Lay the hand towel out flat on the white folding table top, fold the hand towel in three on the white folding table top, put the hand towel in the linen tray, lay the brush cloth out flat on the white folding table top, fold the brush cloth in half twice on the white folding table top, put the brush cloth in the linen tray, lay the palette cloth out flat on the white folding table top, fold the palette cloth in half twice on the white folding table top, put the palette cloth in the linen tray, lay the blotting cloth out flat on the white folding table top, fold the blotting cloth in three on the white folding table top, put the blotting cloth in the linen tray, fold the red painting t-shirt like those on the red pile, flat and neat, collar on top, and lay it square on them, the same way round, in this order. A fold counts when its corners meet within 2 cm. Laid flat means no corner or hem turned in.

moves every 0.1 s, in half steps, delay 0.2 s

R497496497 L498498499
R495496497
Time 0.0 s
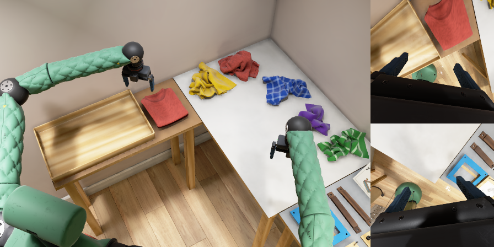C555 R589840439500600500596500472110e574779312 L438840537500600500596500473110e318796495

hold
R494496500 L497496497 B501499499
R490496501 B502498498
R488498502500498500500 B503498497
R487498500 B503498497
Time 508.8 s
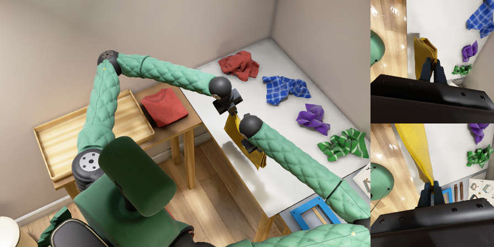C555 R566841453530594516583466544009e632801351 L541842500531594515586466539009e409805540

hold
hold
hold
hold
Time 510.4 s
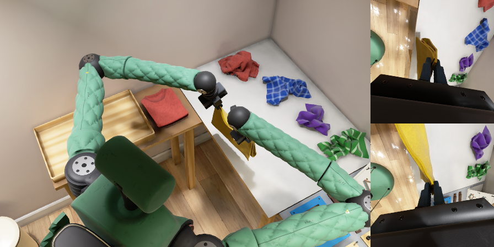C555 R552841467528594519577466554009e631801370 L522842510529594518580466549009e390805535

B500500578
B500500578
B500500579
B500500578
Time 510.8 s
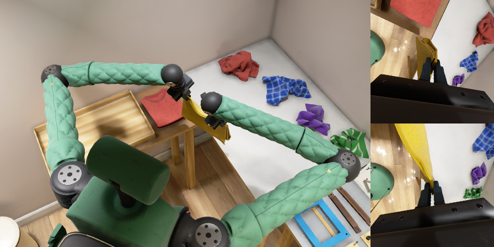C555 R525841488523594525564466569009e623801408 L486842524525594524568466565009e353805520

B500500576
B500500569
B500500562
L503496497500498500500 B500501553
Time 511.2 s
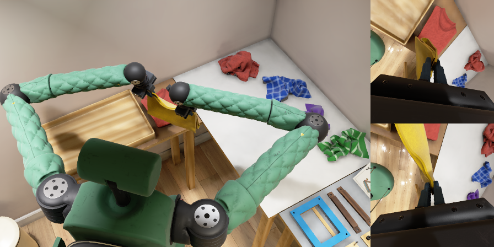C555 R492841503517594529547466581009e605801448 L446842529519594529552466578009e317805496

B500501542
B500500531
B500500519
hold
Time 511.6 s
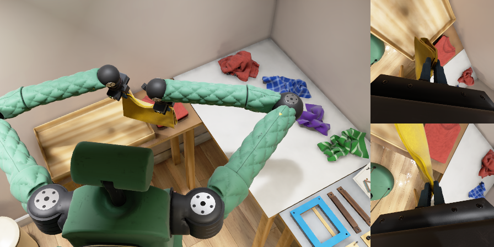C555 R469841508513594531535466587009e588801472 L421842527514594531539466585009e296805474

hold
hold
hold
B500500500
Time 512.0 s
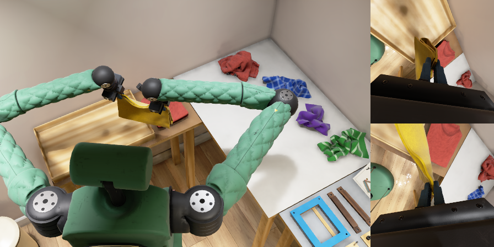C555 R466841509512594532533466588009e584801477 L417842527513594532538466586009e292805469

hold
hold
hold
hold
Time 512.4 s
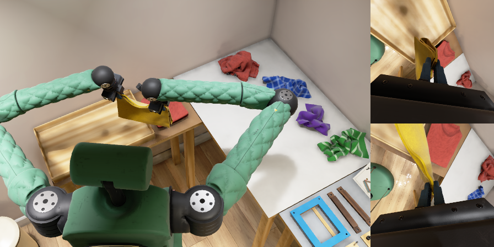C555 R466841509512594532533466588009e583801477 L416842527513594532537466586009e291805469

hold
hold
R501498498
hold
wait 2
